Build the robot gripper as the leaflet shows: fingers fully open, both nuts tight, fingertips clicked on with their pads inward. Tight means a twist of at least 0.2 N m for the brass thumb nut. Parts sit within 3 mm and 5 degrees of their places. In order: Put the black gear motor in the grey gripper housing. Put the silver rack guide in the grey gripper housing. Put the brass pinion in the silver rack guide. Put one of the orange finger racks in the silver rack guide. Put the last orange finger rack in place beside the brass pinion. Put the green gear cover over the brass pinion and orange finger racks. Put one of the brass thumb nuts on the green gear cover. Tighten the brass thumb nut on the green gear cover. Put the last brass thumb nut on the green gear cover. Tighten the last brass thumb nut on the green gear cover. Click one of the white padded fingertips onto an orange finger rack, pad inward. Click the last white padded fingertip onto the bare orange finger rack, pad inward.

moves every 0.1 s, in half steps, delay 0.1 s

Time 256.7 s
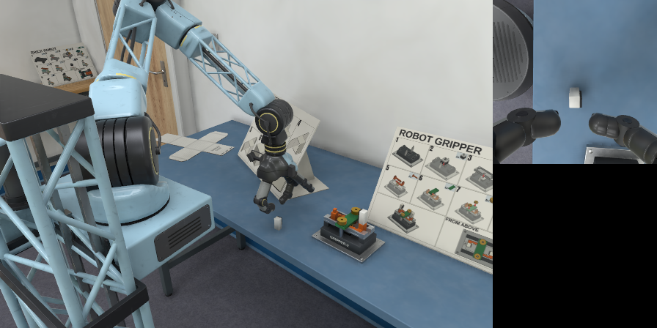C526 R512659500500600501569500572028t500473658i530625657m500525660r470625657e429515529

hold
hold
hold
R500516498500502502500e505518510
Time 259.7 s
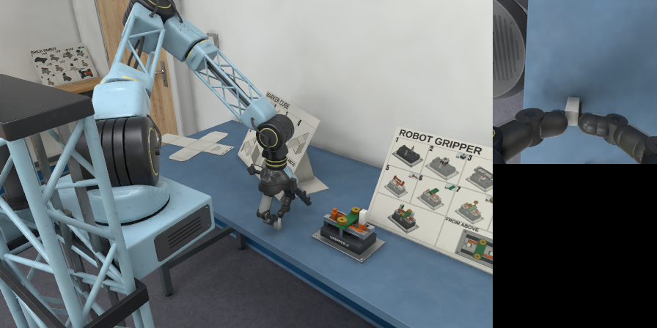C526 R512669500500600500566500575010t500481658i530616664m500514660r470617663e433523533

R500472500i500492505r500492505
R500470500i500492505r500492505
R500476500i500492505r500493504
R500488500i500492505r500492504
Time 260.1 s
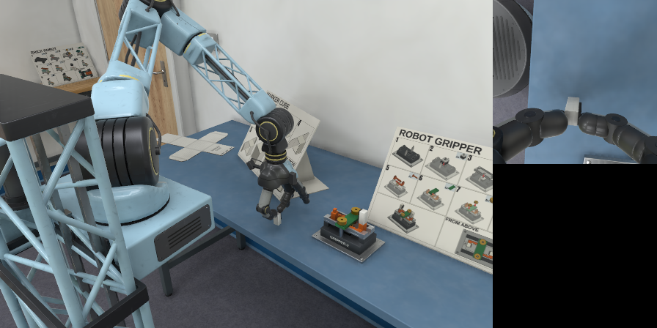C526 R512664500500600501566500575010t500480659i530607670m500514660r470607670e431518531

Ri500492504
R500500500r500494503
Rr500494503
R502490500498502500500i500497501e492500499
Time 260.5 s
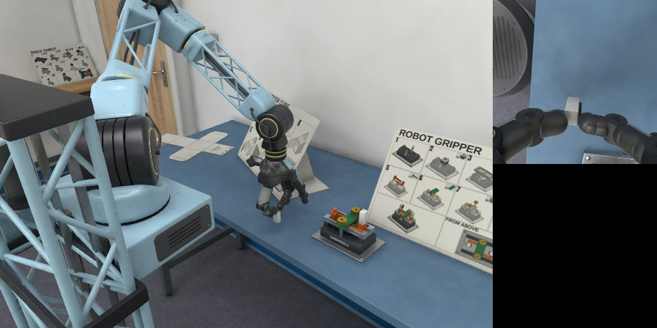C526 R512662500500600501566500575010t500480659i530597675m500514660r470600674e431517530

R506476498498506500500e490494495
R517462493498522502500e501484492
R533454485500544502500e517484491
R552452480500564502500e530492496
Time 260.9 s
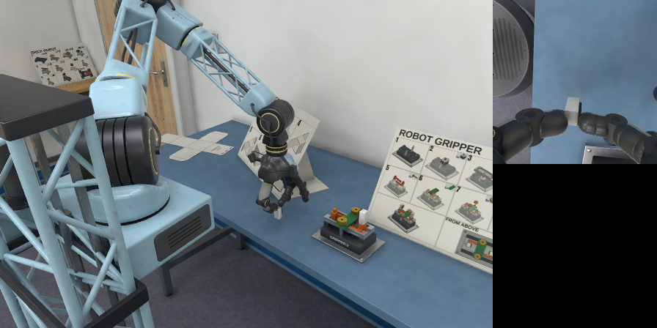C526 R513658499499600499571501570010t500480659i530595676m500514660r470595676e430515529

R560454475498578502500e538502501
R564456473498586504500e546508504
R568458473500592504500e552514506
R572462472500592502500e556518506
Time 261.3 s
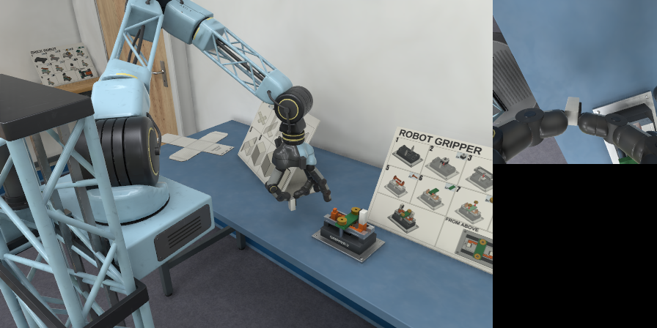C526 R525648494497600500597503525010t500480659i530595676m500514660r470595676e437515529

R574472472500586502500e562522507
R574482476500578502500e566524505
R570492479502568502500e566526505
R561502485502554500500e558526505
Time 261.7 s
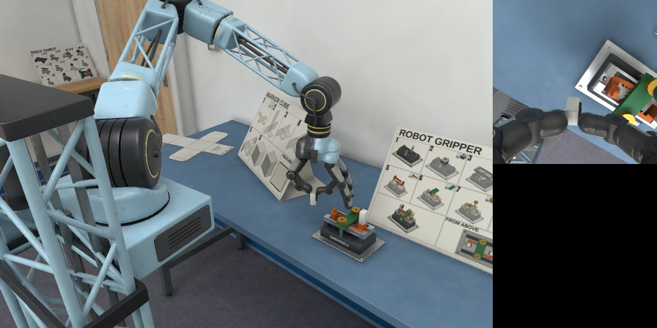C526 R540642489496600502593505463010t500480659i530595676m500514660r470595676e450519530

R551510490502540500500e552524502
R539512493502528500500e542520499
R526514496502516502500
R514510497502508500500
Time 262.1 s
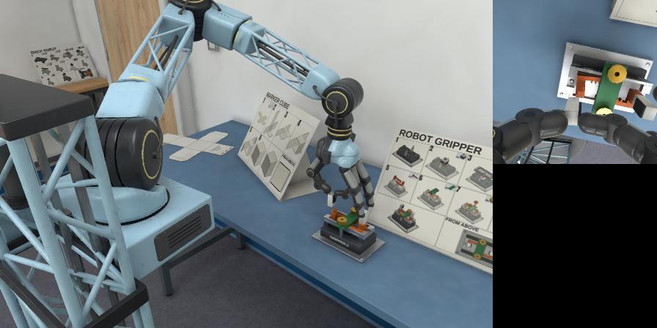C526 R551643486495600504577506436010t500480659i530595676m500514660r470595676e461524531

R506506498
hold
hold
R500502500
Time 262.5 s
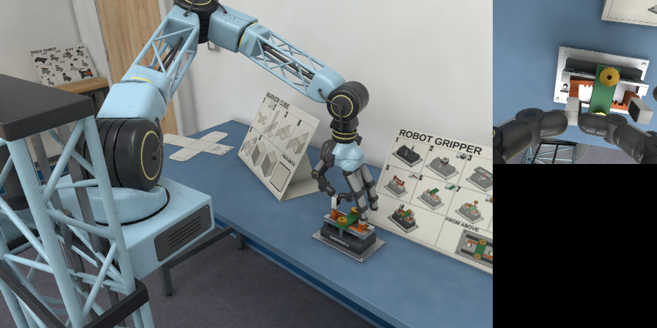C526 R553645486495600505574507433010t500480659i530595676m500514660r470595676e464525531

R498506502
R498508502
hold
R500504500
